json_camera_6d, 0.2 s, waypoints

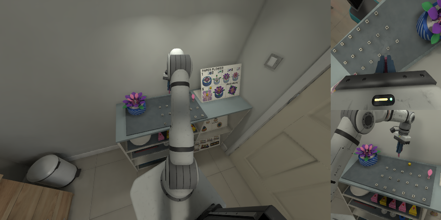R 33 -170 885, -9 85 51, -95 -23 22, 7. Camera 724, 0 -68 -73
{"arm": {"position": [0.033, -0.170, 0.885], "rotation": [-0.304, 0.466, -0.831, -0.948, -0.230, 0.219], "gripper": 0.007}}

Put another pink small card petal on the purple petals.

{"arm": {"position": [-0.035, -0.162, 0.879], "rotation": [-0.508, 0.395, -0.766, -0.848, -0.386, 0.363], "gripper": 0.000}}
